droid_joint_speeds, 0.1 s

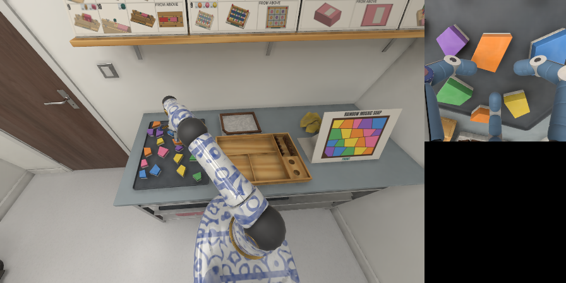R joints -39 64 -20 51 20 67 25, 600 318 56, 0 0 -100, 100 -5 0, 52, tips 0 -34 135, 30 17 135, -30 17 135. Torso joints 588. Base. Camera 14 145 745, 61 -4 -79, -6 -100 0

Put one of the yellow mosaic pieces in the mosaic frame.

[0.00, 0.00, 0.00, 0.00, 0.00, 0.00, 0.00, 0.63, 0.000, 0.000, 0.000, 0.000, 0.000, 0.000, 0.000, 0.000, 0.000, 0.000, 0.004, 0.198, 0.00]
